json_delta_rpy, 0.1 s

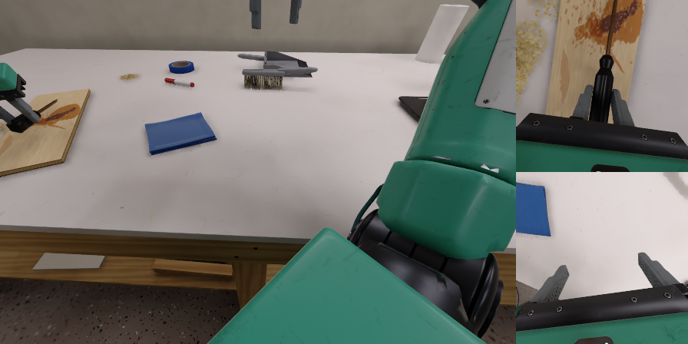R 510 -470 245, 0 0 -100, 0 -100 0, 110. L 803 54 74, 36 -12 -93, -31 -95 0, 29. Camera 117 -58 306, 54 -49 -68, -67 -74 0

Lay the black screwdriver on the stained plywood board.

{"left": {"position": {"x": 0.0, "y": -0.4, "z": -2.6}, "grip": 0.00}}
